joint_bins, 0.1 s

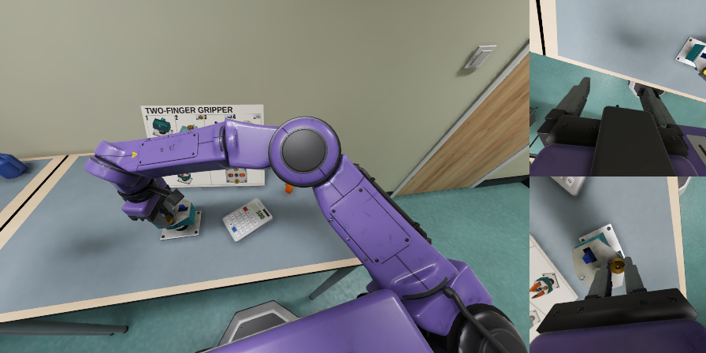R joints 121 -19 67 64 104 92 154, 427 181 915, 0 0 -100, -94 34 0, 25. L joints 170 79 39 96 -4 -159 84, 399 481 1074, 0 0 -100, 0 -100 0, 94. Torso joints 639. Base. Head -15 48. Camera 127 -20 1353, 65 -17 -74, -26 -97 0

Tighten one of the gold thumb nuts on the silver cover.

128 128 128 128 128 128 128 0 128 128 128 128 128 128 128 255 128 128 128 128 128 128
